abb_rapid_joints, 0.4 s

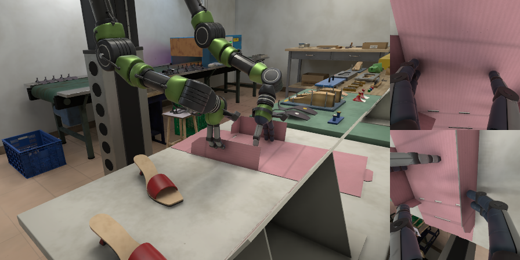R joints 3 9 70 64 -89 78, 501 -86 878, -1 41 -91, 3 -91 -41, 110, tips 0 -93 136, 12 31 150, -12 37 147. L joints -10 26 42 43 -67 84, 580 67 816, 0 0 -100, 2 -100 0, 126, tips 0 75 145, 12 -74 146, -12 -74 147. Torso joints 779. Base. Camera 924 -817 1213, -56 76 -34, 81 58 -4
T_ROB_R: MoveAbsJ [2.8,8.8,70.1,64.0,-88.8,77.8], vmax, fine, tool0;
T_ROB_R: g_MoveTo 110.2;
T_ROB_R: Set_thumb [0.0,-93.3,135.5];
T_ROB_R: Set_index [11.5,30.6,150.3];
T_ROB_R: Set_middle [-11.5,37.5,146.7];
T_ROB_L: MoveAbsJ [-9.6,26.2,42.1,43.2,-66.6,83.6], vmax, fine, tool0;
T_ROB_L: g_MoveTo 126.1;
T_ROB_L: Set_thumb [0.0,75.2,145.1];
T_ROB_L: Set_index [11.5,-74.1,146.2];
T_ROB_L: Set_middle [-11.5,-74.3,146.6];
Set_torso [779.0];
Set_base [0.0,0.0,0.0];

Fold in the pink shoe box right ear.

T_ROB_R: MoveAbsJ [7.9,9.7,68.4,61.1,-92.4,74.9], vmax, fine, tool0;
T_ROB_R: g_MoveTo 109.7;
T_ROB_R: Set_thumb [0.0,-93.4,135.6];
T_ROB_R: Set_index [11.5,30.2,151.2];
T_ROB_R: Set_middle [-11.5,37.3,146.7];
T_ROB_L: MoveAbsJ [-9.5,26.5,40.9,43.5,-66.0,82.9], vmax, fine, tool0;
T_ROB_L: Set_thumb [0.0,73.8,145.7];
T_ROB_L: Set_index [11.5,-73.8,146.3];
T_ROB_L: Set_middle [-11.5,-73.5,147.5];
